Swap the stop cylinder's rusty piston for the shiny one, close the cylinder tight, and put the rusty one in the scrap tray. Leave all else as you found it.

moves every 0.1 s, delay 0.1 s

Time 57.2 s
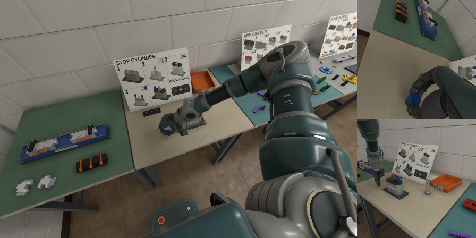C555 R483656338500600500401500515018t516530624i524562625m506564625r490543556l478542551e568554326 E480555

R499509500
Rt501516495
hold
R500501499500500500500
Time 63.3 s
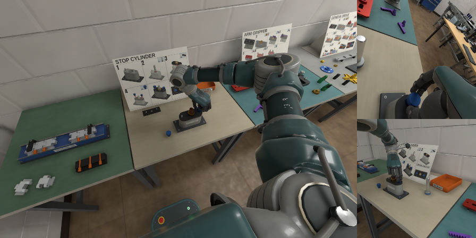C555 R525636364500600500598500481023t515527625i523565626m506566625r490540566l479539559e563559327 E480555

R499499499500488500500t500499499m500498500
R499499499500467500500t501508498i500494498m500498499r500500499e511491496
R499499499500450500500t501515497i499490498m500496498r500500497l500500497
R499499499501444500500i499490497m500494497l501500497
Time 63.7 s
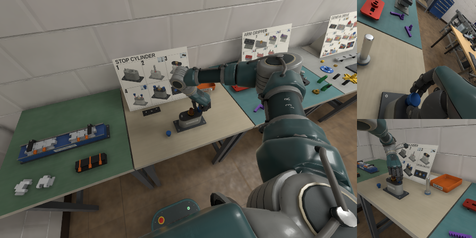C555 R525637364500600500600500500021t515527624i524564626m506563626r490540566l479539559e565558327 E480555

R500500499501443500500t501515496m500493497r500500497e533487485
R500500499500443500500t501516496i498490497m500492497r500500497l501501498
R500499499500444500500t501518495i498490497m500492497l501501498
R500499499500444500500r500500497l500500498e542494472
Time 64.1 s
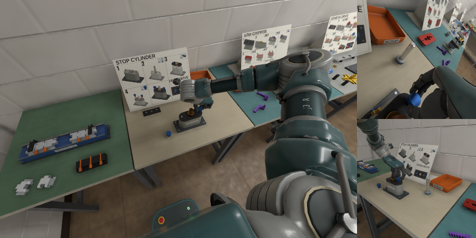C555 R524637364500600500570500572019t515529624i524562626m506563625r490540562l479539556e577553322 E480555

R500500499500443501500r500500497l500500498
R500500499500443500500l500500498e539501464
R500500499500447500500
R501500499500454500500r500501498l500501498
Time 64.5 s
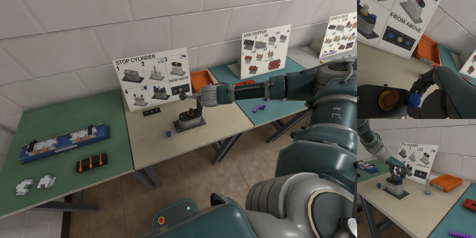C555 R524638364500600499508501600019t515529625i524562626m506563625r490540559l479540554e593552310 E480555

R501500499499460501500
R500500499499465501500
R500500499500471501500r499501499l500501499
R500501499500475501500e496489503
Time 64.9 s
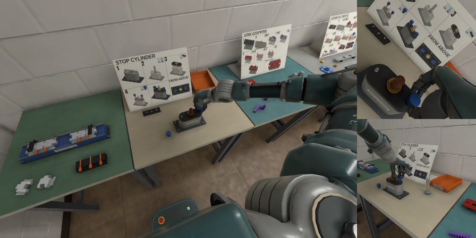C555 R524637364501600499442501581018t515529625i524562626m506563625r490541557l478541552e599550304 E480555

R500501499500477500500e496494504
R500500499500477500500t502518494m500493497r500502499e499506502
R500501499500474500500
R500501499499471500500
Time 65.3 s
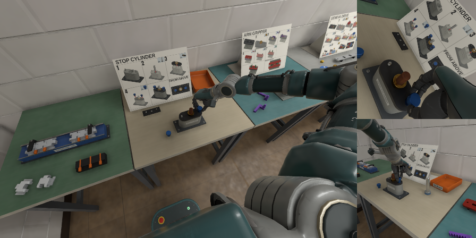C555 R524637364500600500418500558019t515529625i524562626m506563625r490542556l478542551e598548304 E480555

R500500499500469500500
R500500498500467500500
R500500498500460500500e486520513
R499500498499451500500
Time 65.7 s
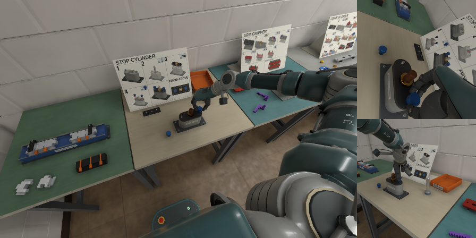C555 R524637364500600500403500526018t516529624i524563626m506563625r490543556l478542551e596554307 E480555

R499500498499445500500
R499500498499443500500e458511533
R499500498499442500500t499518495
R499501497499442500500i498488496m500495498e452505529
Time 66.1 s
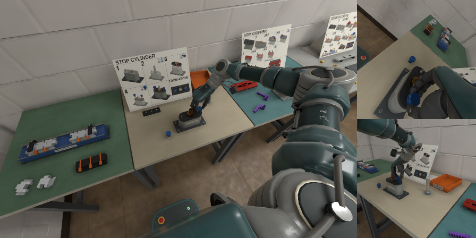C555 R524637364500600501413500451018t517530624i524564626m506562625r490543556l478542551e585560316 E480555

R499501497500442499500
R499500497500442499500
R499500498500442499500e460498517
R499500498500442499500
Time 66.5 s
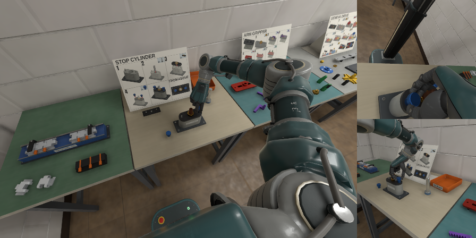C555 R524637364498600500475500403018t516529624i524563626m506563625r490543556l478542551e568561325 E480555

R499500498500442498500
R499500498500444498500e483492505
R499500498500462499500
R499500498500483499500
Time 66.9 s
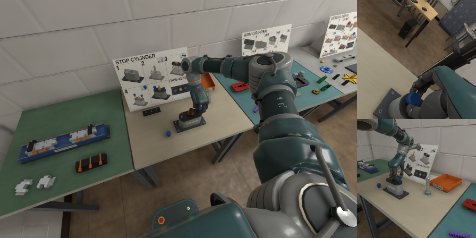C555 R524637364499600500551500414018t515529624i524563626m506563625r490543556l478542551e559558329 E480555

hold
hold
R499499498500503499500t500515496i499492498
R499497498500507499500t500506498i499497499m500498499
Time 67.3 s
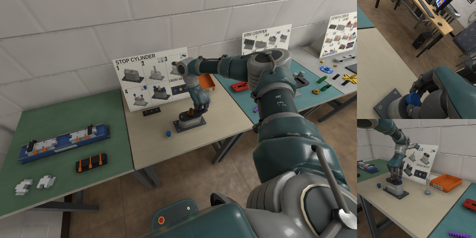C555 R524637364499600500563500422018t515529624i524563626m506563625r490543556l478542551e558557329 E480555

R500494498500513499500t500499500i500501500m500501500
R500492498501520499500t500499500m500501500
R500493498501534499500t500498500i500502500m500502500e506502498
R500497499501548500500t500498500i500502500m500502500e513504495
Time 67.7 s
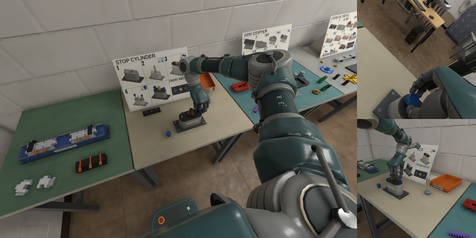C555 R525636364500600499553499415021t515528625i524564626m506564625r490543556l478542551e559558328 E480555

R501499500500556500500t500495500i500506500m500505500r500499501l500500501
R501500499500558500500t500495500i500507500m500506500r500498504l500499504
R501499498500558500500t500497500i499505500r500499503l500499503e536504485
R500499498501558500500r500499506l501498505
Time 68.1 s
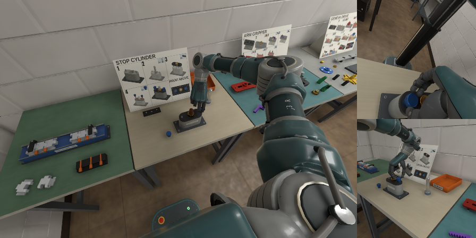C555 R525635364500600500479500402031t515523625i524569626m506569625r490542557l478541552e567560326 E480555

R500499499501558500500l500499503e544497475
R500499499501558500500r500500502l500500503
R500499499501558500500r500500502l500500502
R498499499500557500500r500500502e538492468
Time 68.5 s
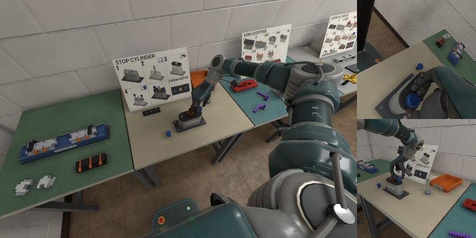C555 R525635364501600500415501447033t515522625i523572626m507569625r490541563l478540557e584559316 E480555

R498499499501551500500
R499499499501545500500r500500502l501500501e522487479
R500500498501540500500
R500499499501535500500r500499501
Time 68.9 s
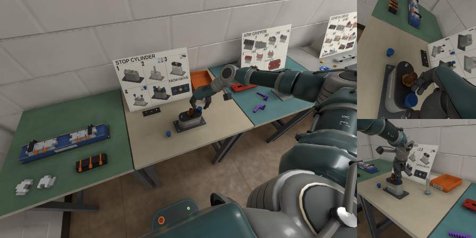C555 R524635364501600499401501517034t515522625i523572626m506571625r490541565l478540558e596555306 E480555

R500499498501530500500r500499501l500499501
R499499498501528500500
R499499498500528500500
R498499498500528500500e500496499
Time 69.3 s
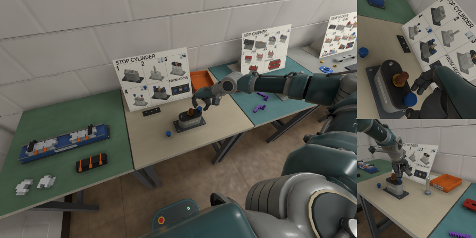C555 R525635364500600500416500554034t515522625i523572626m506571625r490540566l479539559e600552302 E480555

R499500498500529500500
R499499499501529500500
R499499499501531499500
R499499500501538499500e491503512
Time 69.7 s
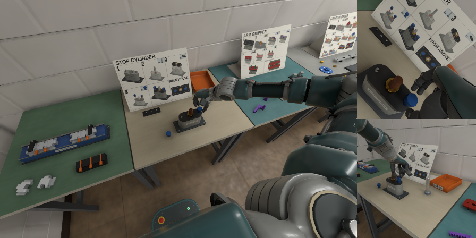C555 R524635364500600499443500582034t515522625i523572626m506571625r490540566l478539560e600552302 E480555

R498499499501545500500
R498499500501551500500
R499499499500555500500e467504531
R499499499500558500500
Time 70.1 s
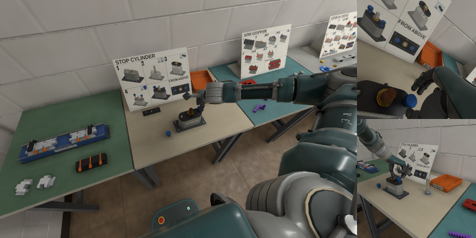C555 R524634364500600500503500600034t515522625i523572626m506571625r490540566l478539560e594554309 E480555

R499499498500559499500
R499500497499558499500e458508528
R499500497499558499500
R499499498499558499500
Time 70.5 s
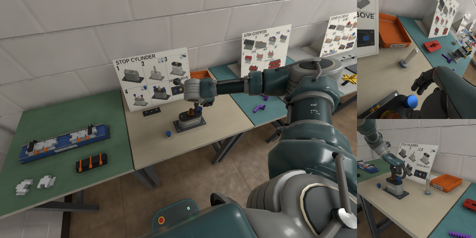C555 R524635364499600501574500567034t515522625i523572626m506571625r490540566l478539560e579557320 E480555

R499500498499558499500e468514514
R499503498499548499500
R499507497499533500500
R499507497499518500500
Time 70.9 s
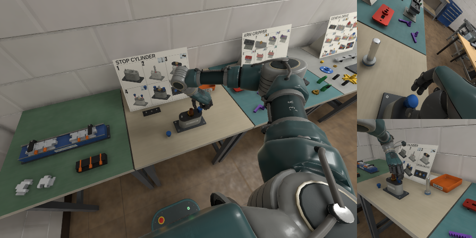C555 R525635364500600501600500497034t515522625i523572626m506571625r490540566l478539560e566561326 E480555

R499503498
hold
hold
Rt500505500i500494499m500496500
Rt500506500i500493499m500495500
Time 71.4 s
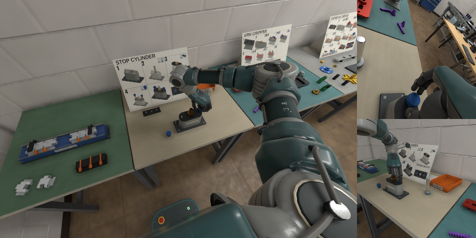C555 R524637364500600500598500481034t515522625i523572626m506571625r490540566l478539560e564564327 E480555

hold
Rt500505500i500495500m500495500
Rt500505500m500495500
Rt500500499i500501500m500495500
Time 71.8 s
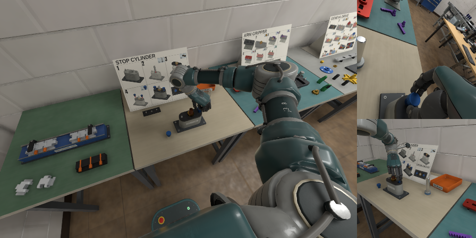C555 R524637364500600500598500481023t515528625i523565625m506566625r490540566l478539560e564564327 E480555

R500499499500494500500t500503499i500498500m500499500
R500500499500474500500t501510497i499495498m500497498r500500498l501501498e510492497
R500499499501455500500t501515496i499493498m500495497r500500497
R500499499501445500500t501513496l501500497e526486490
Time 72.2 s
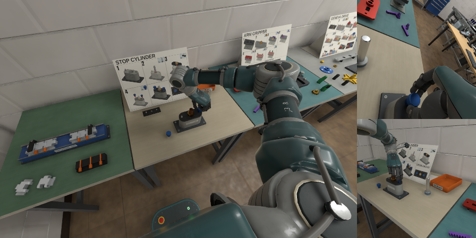C555 R524637364500600499599500487021t515528624i524565626m506564626r490540566l478539560e565562326 E480555

R500499499500443500500t501514497m500494498r500500497l501500497
R500499499500443500500t501515496i499494499r500500497
R500499500500443501500t501517495i499493498m500493497r500500497l500500498e540490476
R500499500500443501500r500500497l500500498
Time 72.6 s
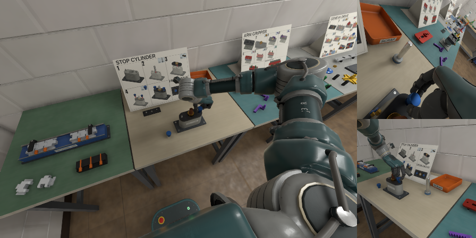C555 R524637364500600500574500567019t516530624i523563625m506564625r490540562l479539556e578558321 E480555

R500499500500443500500l500500498e541490469
R500499500500443500500r500501497l500501498
R500499500500445501500
R501499500500452501500
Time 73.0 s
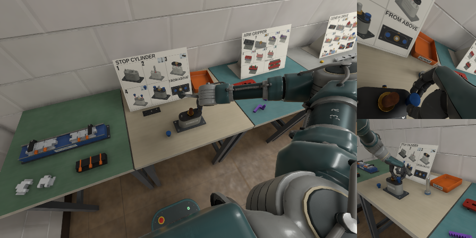C555 R524637364501600499504501600019t516529624i523563625m506563625r490540559l479540553e593554310 E480555

R501499500500459501500t500517495r500501499l500501498
R500500500500464501500
R500499500500469501500
R500499500500473501500t499517495r499501499l500501499
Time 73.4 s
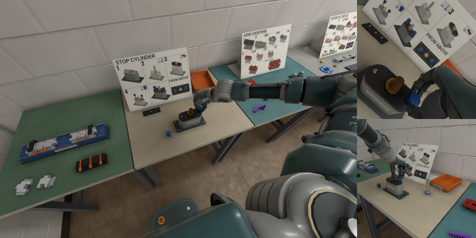C555 R524637364501600499445501584019t516530624i523563625m506563625r490541557l478541551e599552303 E480555

R500500500500476501500
R500500500500476501500e495495504
R500500500500475500500e497503505
R499500500500472500500
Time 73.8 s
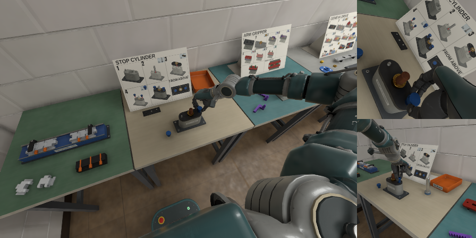C555 R524637364500600500419500559019t516530624i523564625m506564625r490542556l478542550e599550304 E480555

R499500500499470500500
R499499500499467501500
R499499500499460501500e486523513
R499500499499452501500
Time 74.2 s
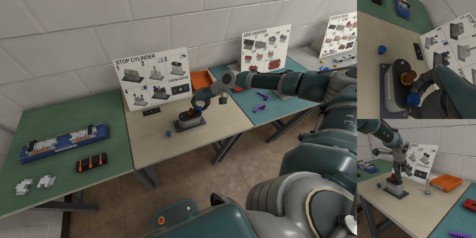C555 R524637364501600500402501521019t516530624i524564625m506564625r490542556l478542550e596554306 E480555

R499500499499446501500
R498499499499444501500t498516495i499492498r500501499
R498499499499443500500e455508531
R498500498499442500500
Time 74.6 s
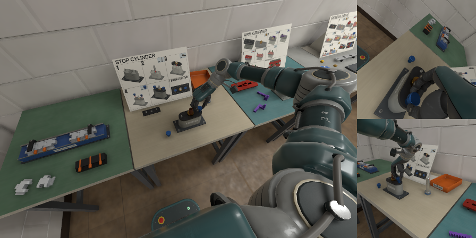C555 R524636364500600501412500452018t516531624i524564625m506564625r490542556l478542550e586561315 E480555

R498500498499442499500e451500527
R498500498499443499500
R498499498499443499500e459496518
R498499498499443500500
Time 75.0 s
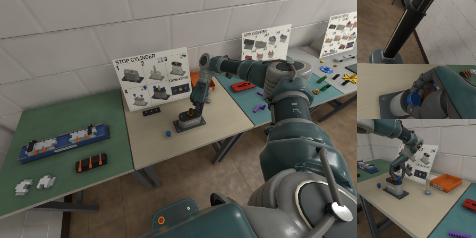C555 R524636364500600501473501404018t515531624i524564625m506564625r490543556l478542550e568561325 E480555

R498499497499442499500e474493509
R498499497500444499500
R498499497500460499500
hold
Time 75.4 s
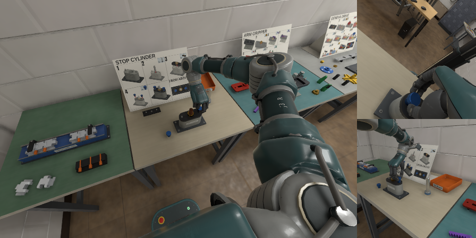C555 R525636364499600501550501413018t515531624i524564625m506564625r490543556l478542550e559559328 E480555

R499500498499496499500
hold
hold
R499498497500503500500t500510498i499495499m500495499
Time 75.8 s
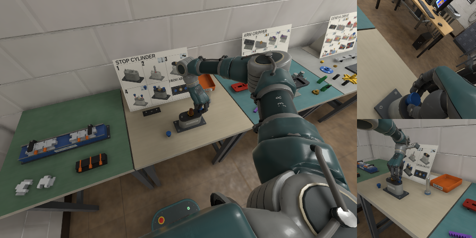C555 R525636364500600500563500423018t515531624i524564625m506564625r490543556l478542550e558558329 E480555

R499496497500507500500t500502500i500499500m500499500
R500494498500513500500t500499500i500501500m500501500e499498501
R499493498500520500500t500499500i500502500m500502500
R499494499501535500500t500499500i500503500m500503500
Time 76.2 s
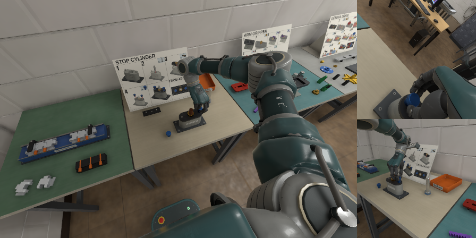C555 R525636364500600500556500417021t514528625i524564626m507565625r490543556l478542550e558558329 E480555

R500498498500548500500t500498500i500503500m500503500
R502500499500556500500t500495500i500505500m500505500r500498502l500499502e521506492
R501500499500558500500m500503500r500499503l500499503
R500499499501558500500t501496500m500502500r500498507l501498506
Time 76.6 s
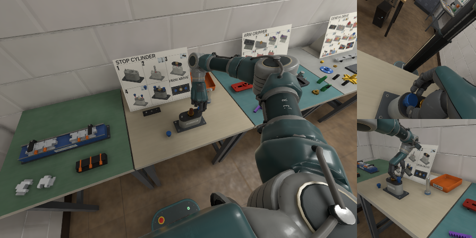C555 R525635364500600500500500400027t514526625i524568626m507569625r490542556l478542551e564560327 E480555

R500499498500558500500l501499504
R500499498500558500500e543498476
R500499499501558500500r500500502l501499503
R499499499501558500500r500500502
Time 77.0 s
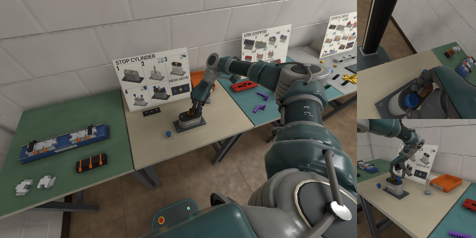C555 R524635364501600500427500431033t515523625i524571626m507570625r490540563l479540556e580560319 E480555

R499498498501557500500m499502501r500500502e538490469
R499499498501552500500r500500502l500500502
R499499499501547500500m500501500
R499500499501541500500r500500501e516490483
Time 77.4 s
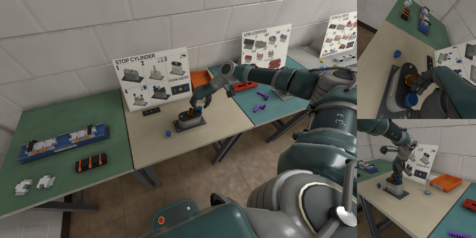C555 R524634364501600499400501494033t515523625i524571626m506571626r490540565l479539558e595556307 E480555

R499499498501535500500
R499499498501531500500
R499499498501529500500
R499499498500528500500
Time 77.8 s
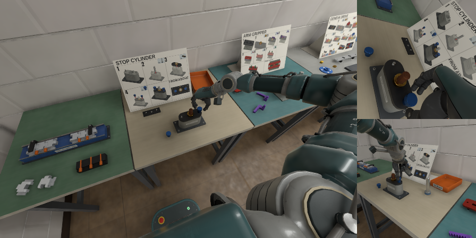C555 R524635364501600500412501547034t515522625i524571626m506571625r490540566l479539560e600554302 E480555

R499499498500529500500e501498500
R499500499500530500500
R498499500501530500500
R499500499501533500500
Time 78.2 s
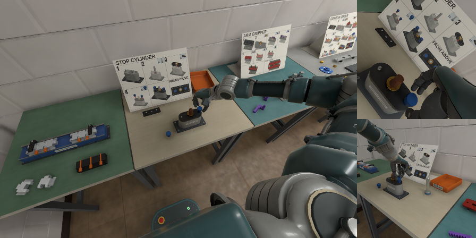C555 R524635364500600499441501581034t515522625i524571626m506571625r490540566l479539560e600553302 E480555

R499499499501540500500e489504513
R499498499501547500500
R498498500501553499500
R499499499500556499500e464505533
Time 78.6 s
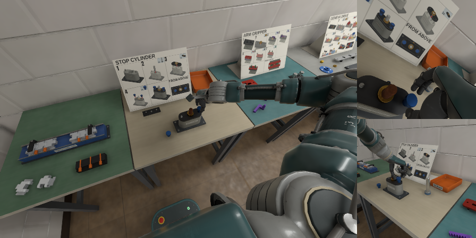C555 R524634364499600500490500600034t515522625i524571626m506571625r490540566l479539560e596554306 E480555

R499500499500558499500
R499499499500558499500
R499500497500558499500e459511526
R499500497499558499500
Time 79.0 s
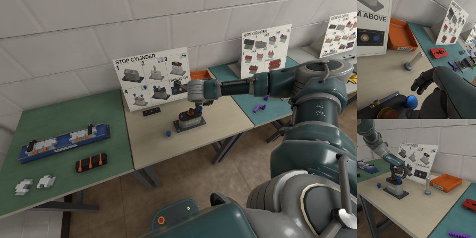C555 R525634365499600501564500577034t515522625i524571626m506571625r490540566l479539560e582557318 E480555

R499500497499558499500e463512518
R499501497499556500500
R499503498499544500500
R499506498499529500500
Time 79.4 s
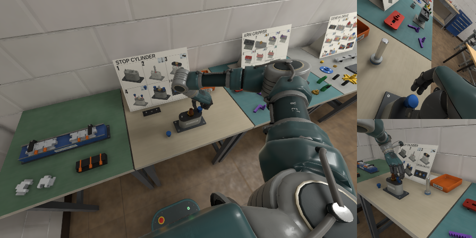C555 R525634364500600501600500508034t515522625i524571626m506571625r490540566l479539560e568562325 E480555

R499505498500514500500
R498502498500505500500
R499500498
hold
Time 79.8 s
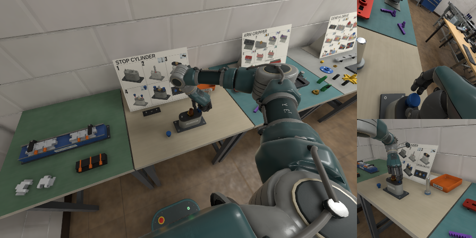C555 R524636364500600500598500481034t515522625i524571626m506571625r490540566l479539560e564565326 E480555

hold
Rt500507500i500494500m500495500
hold
Ri500494500m500495500
Rt500506500i500494500m500495500
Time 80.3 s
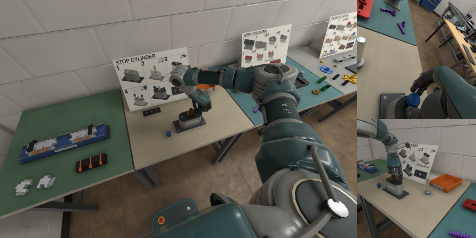C555 R524637364500600500598500481025t515527625i524566626m506568625r490540566l479539560e564565326 E480555

Rt500500499i500494500m500495500
Ri499499499m500495500
R499499499500488500500t500507498i499496499m500498499e503493500
R499499499500467500500t501516497i499494498m500497498r500500498l500500498
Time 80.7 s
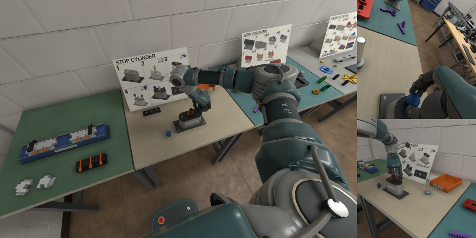C555 R525636364500600500598500481021t515527625i524563626m506564626r490540566l479539560e564565326 E480555

R499499499500450500500t501519495i499491498m500495497r500500497l501500497
R500499499500444500500t501515497i499492498e529487488
R500499499500443500500t501515495i498491497r500500497l501501497
R500499500500444500500t502517495m499493497r500500497
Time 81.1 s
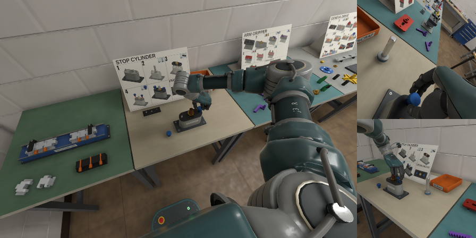C555 R524636364500600499592500539019t515530625i524563626m507564625r490540563l479539557e572560324 E480555

R500499500500444501500t502519494i498490497l500500498e540489475
R500499500501443501500r500500497l500500498
R500499500501443501500i499491497l500500498
R501499500500443500500r500501497l500501498
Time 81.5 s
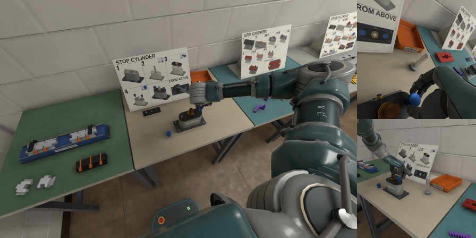C555 R524637364500600499537501593019t515529625i524562626m506563625r490540560l479540555e587556315 E480555

R501499500500447500500e529492472
R500499500500454501500
R500500500500460501500r500501498l500501498
R500500500500465501500
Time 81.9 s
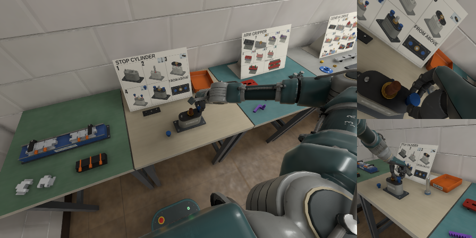C555 R524636364501600499465501594018t516530625i525563626m506563625r490541558l479541553e598553304 E480555

R500499500500470501500
R500500500500473501500r499502499
R500500500500475501500
R500500500499475500500
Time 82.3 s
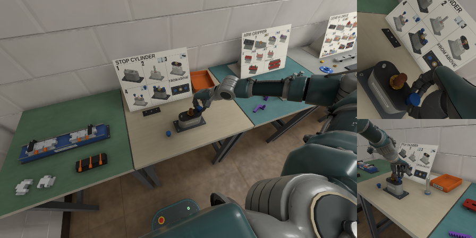C555 R524636364501600500428500569018t516530625i525563626m506563625r490542556l478541551e600551303 E480555

R500500500499473500500
R499500500499470501500
R499500500500469501500
R499499500499464501500
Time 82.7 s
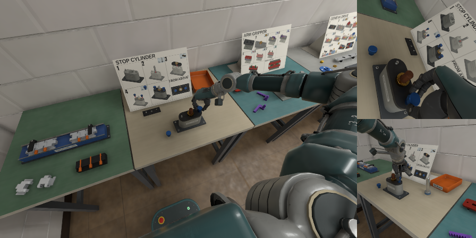C555 R524636364501600500407501537018t516530625i525563626m506563624r490543556l478542551e598553305 E480555

R499499499499456500500t499518494i497489497
R498500499499449501500
R498499499499445501500
R498499499499443501500e456508533
